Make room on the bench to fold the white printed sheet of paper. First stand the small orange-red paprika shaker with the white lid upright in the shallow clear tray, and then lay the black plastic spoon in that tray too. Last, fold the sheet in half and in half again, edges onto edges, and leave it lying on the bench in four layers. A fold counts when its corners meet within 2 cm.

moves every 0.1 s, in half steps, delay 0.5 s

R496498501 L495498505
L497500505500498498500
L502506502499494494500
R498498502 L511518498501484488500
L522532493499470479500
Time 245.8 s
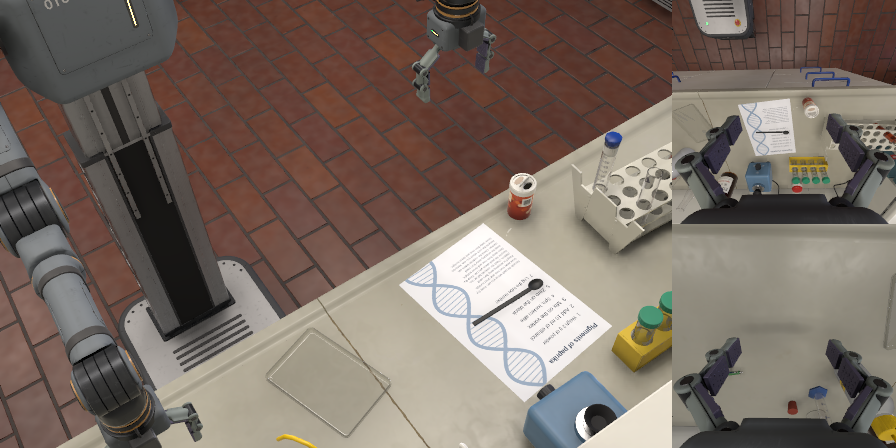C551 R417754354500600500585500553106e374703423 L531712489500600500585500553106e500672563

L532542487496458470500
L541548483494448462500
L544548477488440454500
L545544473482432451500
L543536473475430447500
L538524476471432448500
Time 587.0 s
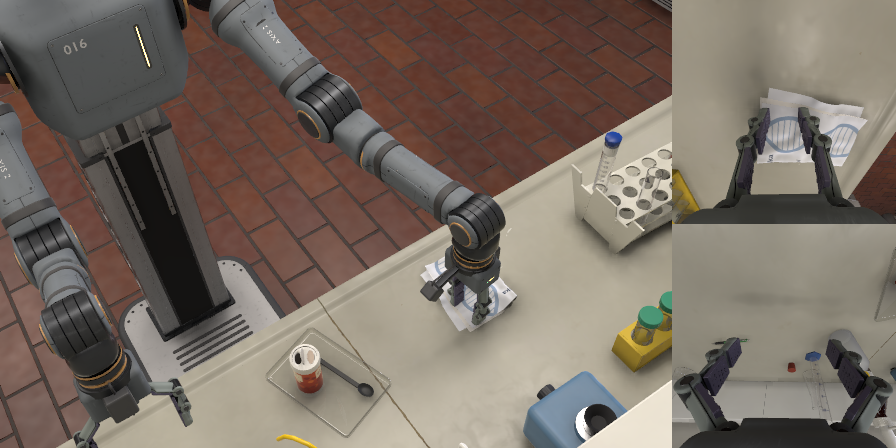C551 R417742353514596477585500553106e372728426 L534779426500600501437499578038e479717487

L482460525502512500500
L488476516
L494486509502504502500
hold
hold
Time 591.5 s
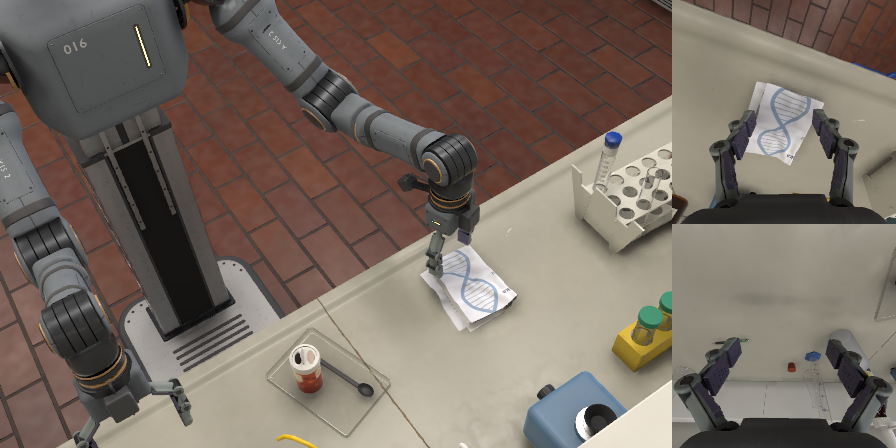C551 R417742354514596477585500553106e372728426 L528771448503600498559500581075e478736512

L499478469500420502500
L498478471500422502500
L498480473500428502500
L499484477500440502500
L500486484500456500500
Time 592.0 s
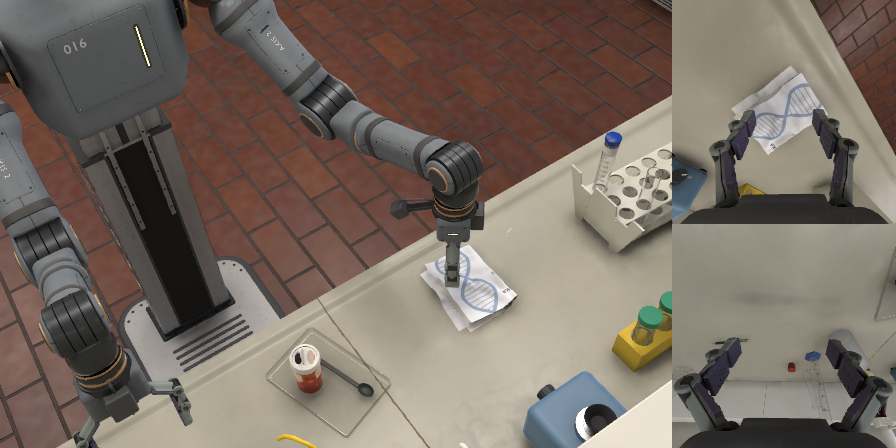C551 R417742354514596477585500553106e372728426 L529768441502600500508500600075e478733503

L498490489500472500500
hold
hold
hold
hold
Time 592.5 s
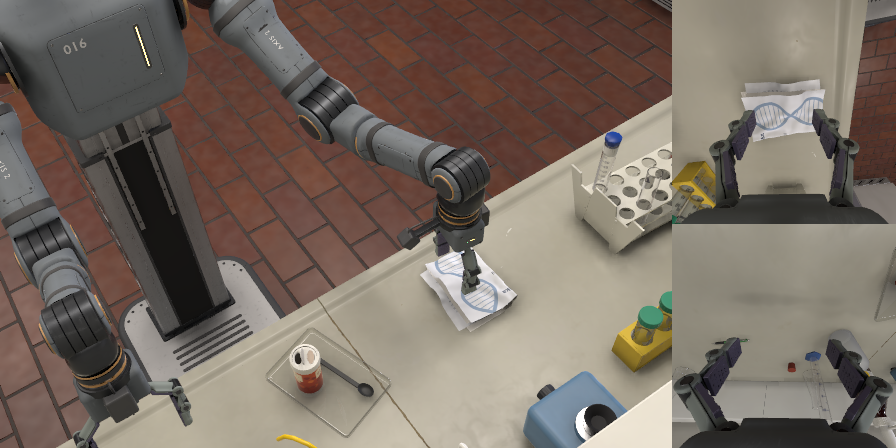C551 R417742354514596477585500553106e372728426 L529764435500600501456499590075e478728496

L498508508500500500494
L498520516
L500538527
L501552531
L500556529
L499552522
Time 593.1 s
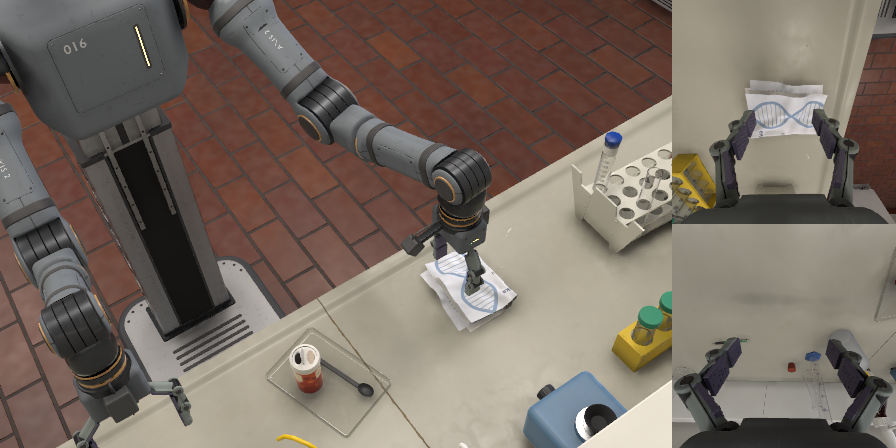C551 R417742354514596477585500553106e372728426 L529763434500600501449499586075e478726495

L499544514
L499538506
L497532503
L496524501
L498516502
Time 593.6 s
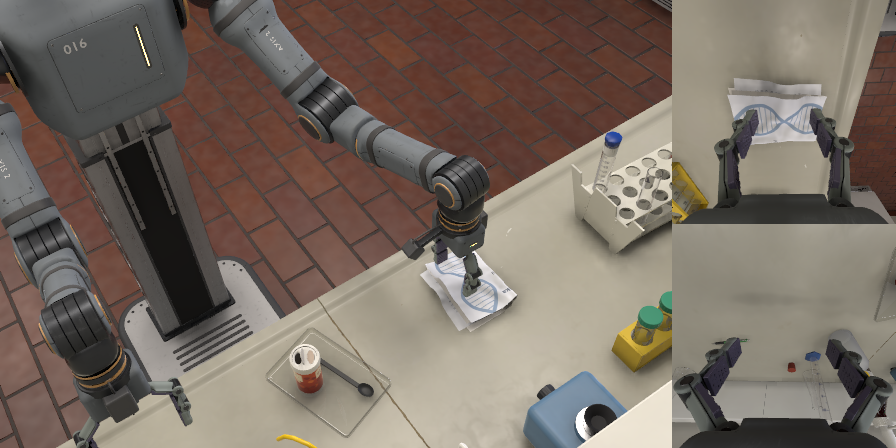C551 R417742354514596477585500553106e372728426 L529774439500600501449499586069e478731500

L498508502
L498504502
hold
L498502502500500500493
hold
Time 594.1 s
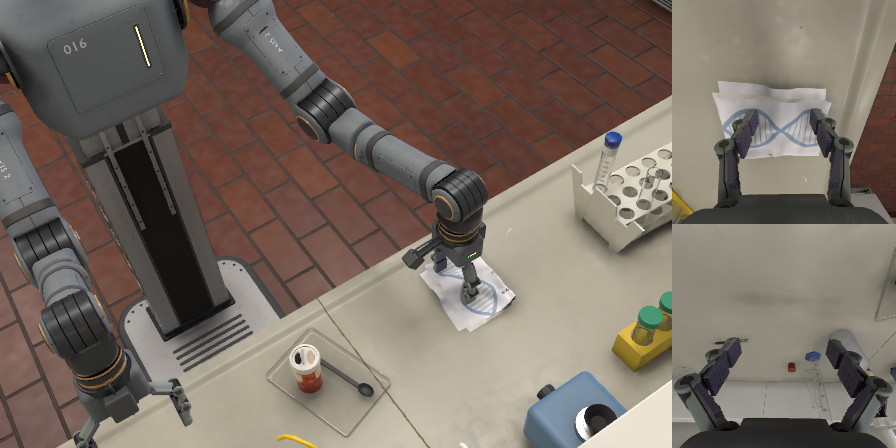C551 R417742354514596477585500553106e372728426 L529780440500600501449499586069e477732501

hold
hold
L497502503
hold
hold
hold
